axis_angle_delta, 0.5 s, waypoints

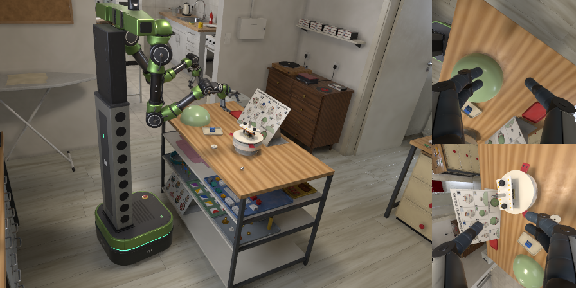R 504 -361 327, 62 -12 -78, -78 -1 -62, 72, tips 0 -45 145, 12 44 147, -12 44 147. L 668 295 208, -6 -2 -100, 95 30 -7, 72, tips 0 45 146, 12 -44 147, -12 -44 146. Base. Camera -805 -1859 1093, 56 69 -47, 80 -59 9

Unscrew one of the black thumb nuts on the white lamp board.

right position: 0.0 0.0 0.0; gripper: 7.3; thumb: 0.0 0.0 0.0; index: 0.0 0.0 0.0; middle: 0.0 0.0 0.0
left position: 0.0 0.0 0.0; gripper: 7.2; thumb: 0.0 0.0 0.0; index: 0.0 -0.1 0.0; middle: 0.0 0.0 0.0
base: -0.1 -0.1 -17.6
